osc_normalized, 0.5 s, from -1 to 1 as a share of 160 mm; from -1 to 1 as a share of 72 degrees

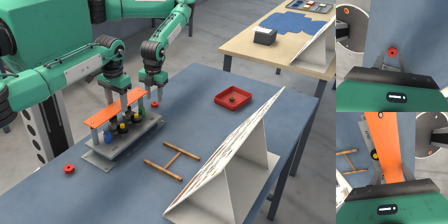R 456 -36 143, 1 1 -100, -100 -1 -1, 55. L 433 196 47, 1 0 -100, 98 19 1, 42. Base. Camera 1102 -624 713, -48 66 -57, 81 59 -1

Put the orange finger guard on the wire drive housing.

[0.004, 0.000, -0.079, 0.000, 0.000, 0.000, 0.20, 0.000, 0.000, 0.000, 0.000, 0.000, 0.000, 0.23, 0.000, 0.000, 0.000]
